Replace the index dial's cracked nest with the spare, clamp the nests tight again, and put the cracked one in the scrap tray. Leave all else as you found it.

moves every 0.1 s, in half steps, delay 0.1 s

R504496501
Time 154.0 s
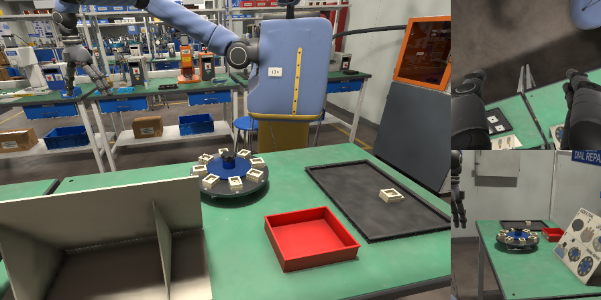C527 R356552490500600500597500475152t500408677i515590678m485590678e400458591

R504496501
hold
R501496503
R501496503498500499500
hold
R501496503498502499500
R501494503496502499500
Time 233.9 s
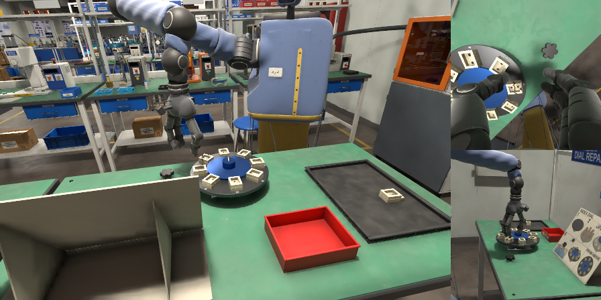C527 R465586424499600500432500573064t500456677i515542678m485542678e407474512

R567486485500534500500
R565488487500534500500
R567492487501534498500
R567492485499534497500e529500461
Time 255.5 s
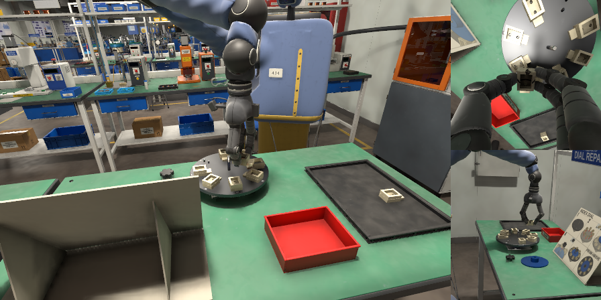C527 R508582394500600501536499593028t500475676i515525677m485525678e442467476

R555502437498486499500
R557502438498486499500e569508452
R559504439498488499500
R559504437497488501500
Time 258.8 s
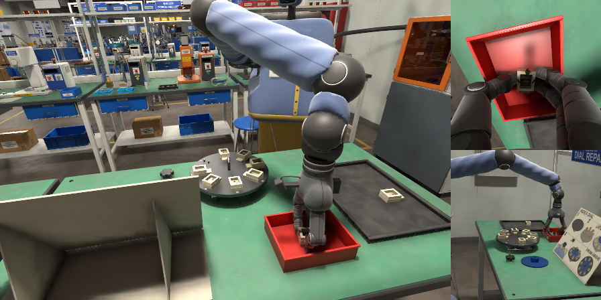C527 R543611351500600500508500600028t500475676i515525677m485525678e490490443

R501506503
R502504501
R502504501
R503504503
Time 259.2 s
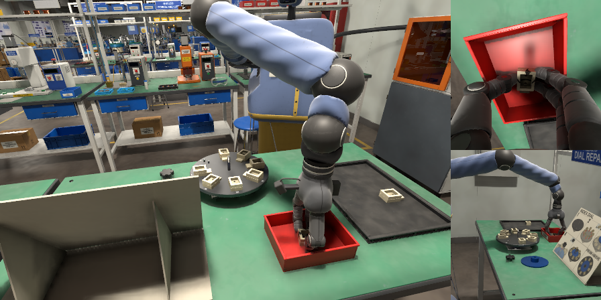C527 R543613351500600500508500600028t500475676i515525677m485525678e490491442

R503504503
R501496503
hold
R502498501
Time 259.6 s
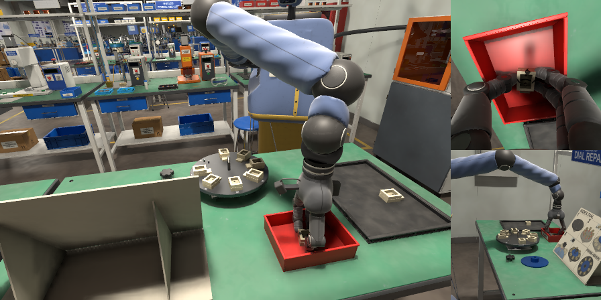C527 R543613351500600500508500600028t500475676i515525677m485524677e490491442

hold
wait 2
Rt500513496i500490497m500489497
Rt500499500i500499500m500499500
Rt500499500i500501500m500501500
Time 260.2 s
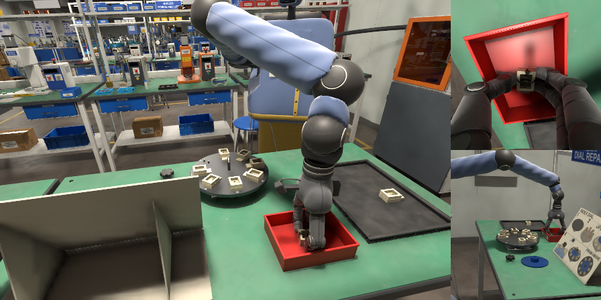C527 R544613351500600500508500600028t500474676i515525677m485525677e490491442

R501498503t500498500i500503500m500503500
Rt500498500i500504500m500504500
Rt500497500i500504500
Ri500504500
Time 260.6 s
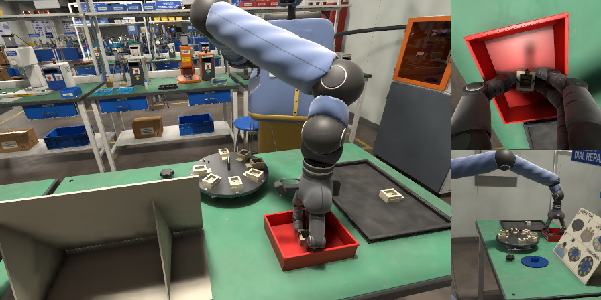C527 R543613351500600500508500600034t500471676i515527677m485528678e490491442

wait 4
Rt500500499
hold
hold
hold
R503482503
R503462503
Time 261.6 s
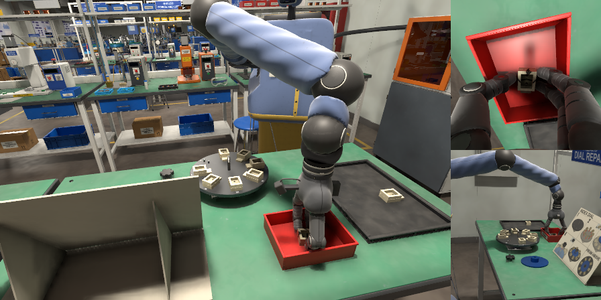C527 R543613351500600500508500600038t500469675i515530677m485529678e490491442

R503440503t500499501m500501500
R507428504m500502500
R526434510500498500500t500499501
R548448521502496501500t500499500
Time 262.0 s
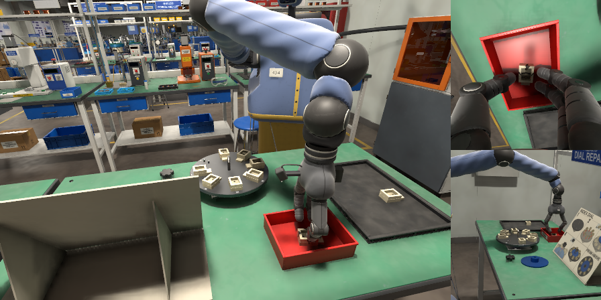C527 R544602351500600500508500600040t500468676i515531677m485530678e490485444

R563460528501494503500t500499500
R568466531499492502500
R571478534500492500500
R570488536500494500500
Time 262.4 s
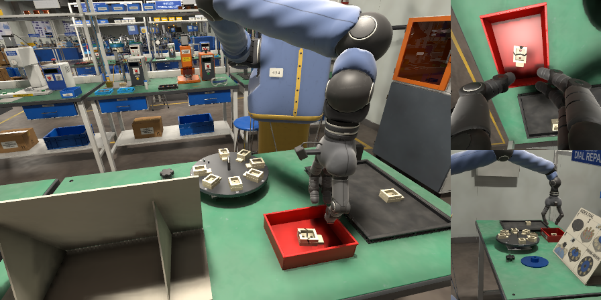C527 R555594356500600500504500600041t500467676i515531677m485531678e495479446

R572500537502494501500
R571502534500494500500e535500494
R574504538501492498500
R574502539501492498500
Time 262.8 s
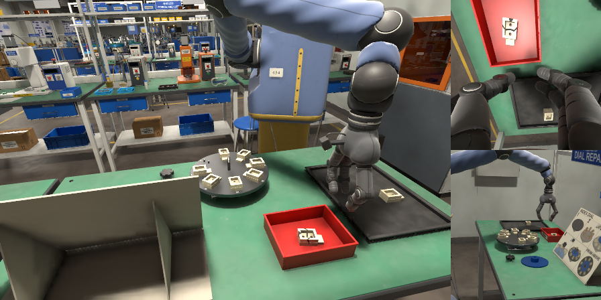C527 R570593363499600500500500600041t500467676i515531677m485531678e501477445

R573504541500494500500
R573504541500494500500
R576502540500492500500
R573502535500492500500
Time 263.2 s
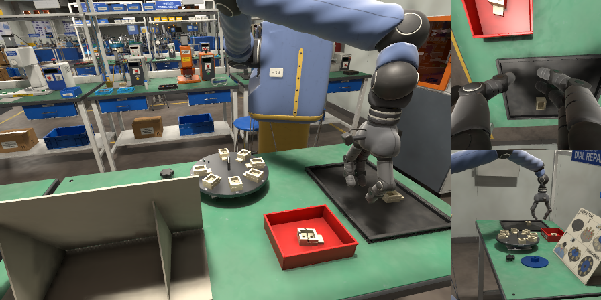C527 R585594372500600500494500600041t500467676i515531677m485531678e507477444

R570502536502494501500
R568502538503494499500
R569502540501494498500e542502498
R567504540500494500500
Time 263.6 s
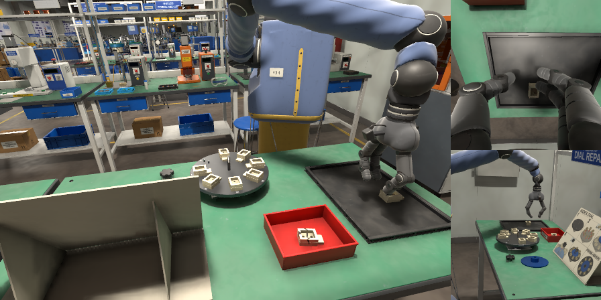C527 R600595379500600501489499599041t500467676i515531677m485531678e516478444

R566518537500494500500
R558534528500494500500
R545538522
R533528516
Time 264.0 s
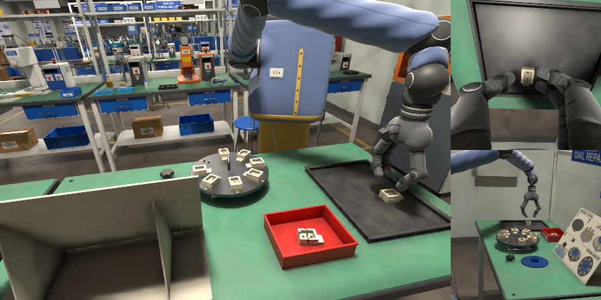C527 R613599386499600500485499599041t500467676i515531677m485531678e525480443

R515512511499498497500
R505502506
hold
hold
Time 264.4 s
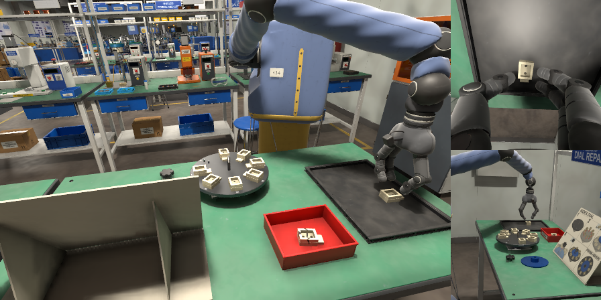C527 R618603388500600500484500599041t500467676i515531677m485531678e527482442

hold
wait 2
R497498501
hold
hold
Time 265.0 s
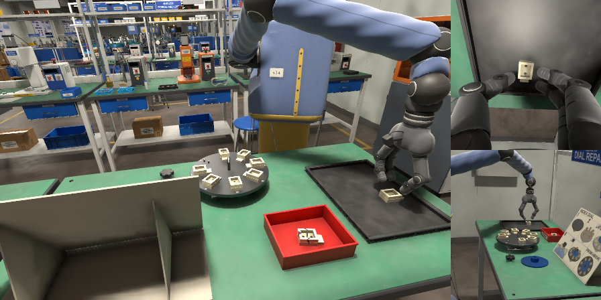C527 R617603388500600500484500599041t500467676i515531677m485531678e527482442

hold
R499502502500502500500t500497500i500504500m500503500
R497506501
R494512500500504500500
R492516500499506502500
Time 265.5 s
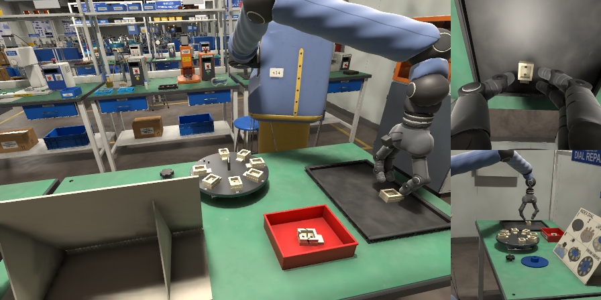C527 R617604388500600500485500599046t500465676i515534678m485533678e527483442

R494520500
R497520501500502500500
R500520500
R500520500
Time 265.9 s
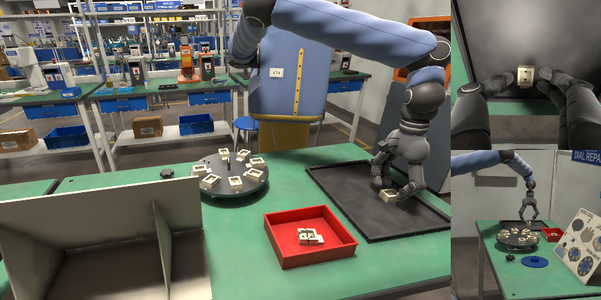C527 R616608388500600500487500599048t500464676i515535678m485534678e526486441

R501516503
R499510502
R499504502
hold
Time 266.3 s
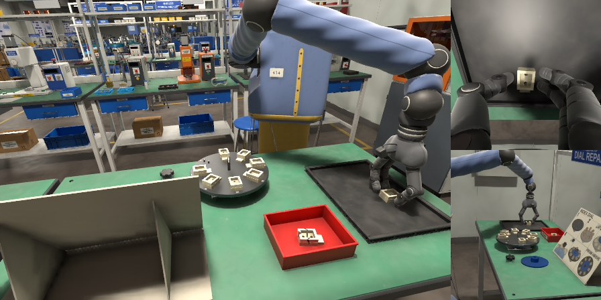C527 R616612388500600500488500599048t500464676i515535678m485534678e526488440

hold
hold
R502498501t500504500i500496500m500495500
hold
Rt500504500
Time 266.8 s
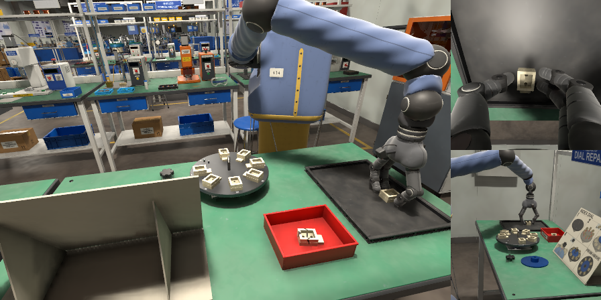C527 R616612387500600500488500599044t500466676i515533678m485532678e526489440

R501498503t500504500i500496500m500495500
Rt500504500m500495500
Rt500504500i500496500m500495500
Rt500504500i500496500m500495500
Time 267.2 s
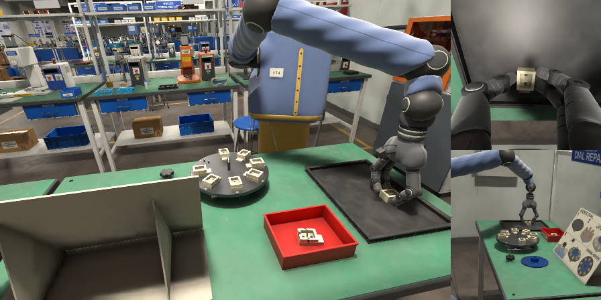C527 R616613388500600500488500599034t500471676i515529677m485526678e526489440

Rt500499500m500501500
Ri500496501m500501500
Rt500505499i500498500m500495499
Rt500517495i500491497m500487496
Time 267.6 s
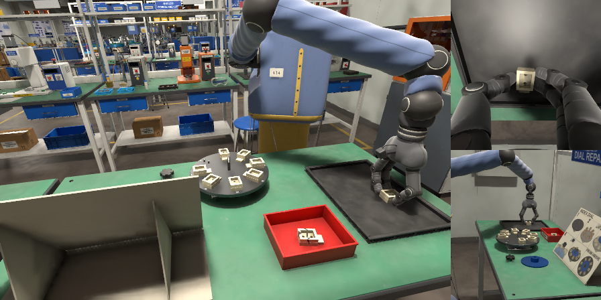C527 R616613388500600500488500599033t500471676i515526678m485526678e526489440

Rt500526490i500483493m500480493
Rt500526489i500481492m500479492
Rt500526489i500480493m500478492
R501494503
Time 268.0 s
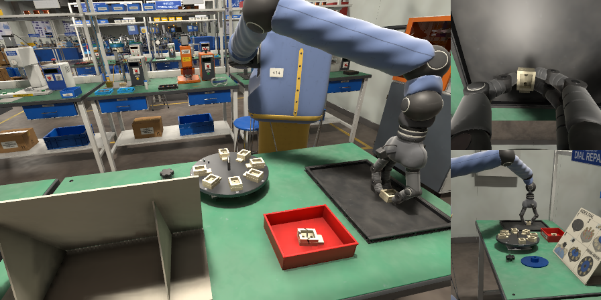C527 R616613387500600500488500599028t500474676i515525677m485524678e526489440

R501480503t500525490
R497462501
R486442504500504500500
R472432510500506500500
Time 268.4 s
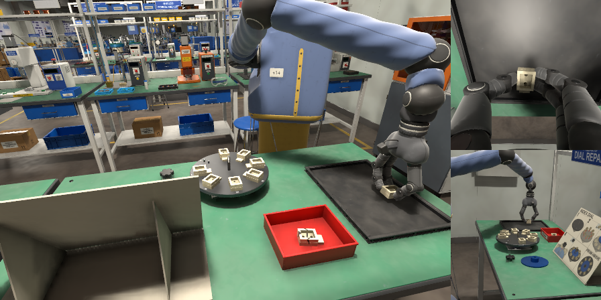C527 R615608388500600500488500599028t500474676i515525677m485524678e526487441

R455432517500510500500
R443442522500512500500e441460515
R438444525502514501500
R435446526502512501500
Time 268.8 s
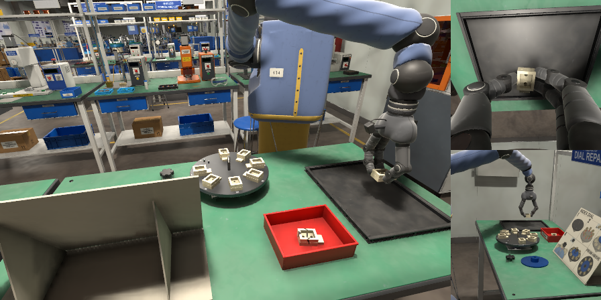C527 R605595391500600499495501600028t500474676i515525677m485524678e516478444

R432458525502512501500
R427472526502512501500
R421484526502512501500e429480520
R416490527502512501500e434462530
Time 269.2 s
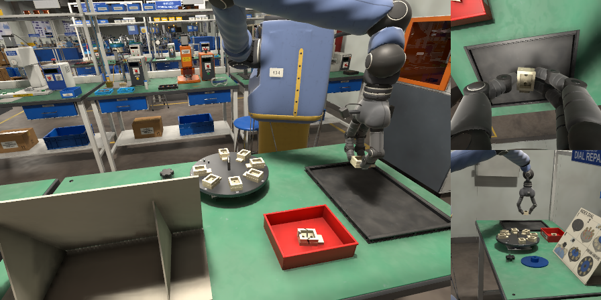C527 R590587396501600500504500600028t500474676i515525677m485524678e500472448

R416492527502512501500
R418492529501512503500e427484528
R418492527501512503500
R421490526500512500500
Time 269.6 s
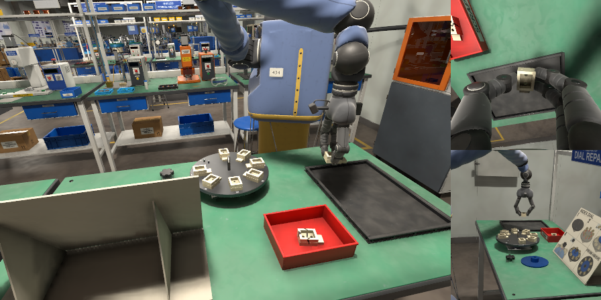C527 R572586402500600500513500599028t500474676i515525677m485524678e484466454

R421494526500512500500e424498529
R419496525502512501500
R419494525502512501500
R421492526502512501500
